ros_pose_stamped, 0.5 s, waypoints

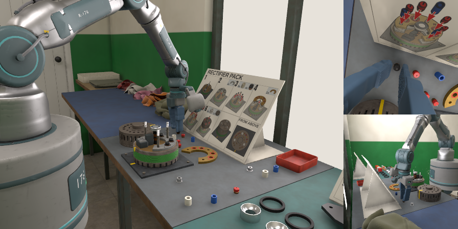R 476 456 27, 4 -8 -100, 40 -91 9, 20. Camera 328 -631 399, 10 96 -27, 99 -11 0
pose: {position: {x: 0.4759, y: 0.4564, z: 0.0273}, orientation: {x: 0.977, y: 0.207, z: 0.009, w: 0.042}}
gripper: {position: 0.0197}

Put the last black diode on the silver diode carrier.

pose: {position: {x: 0.4763, y: 0.4564, z: 0.0142}, orientation: {x: 0.977, y: 0.207, z: 0.009, w: 0.042}}
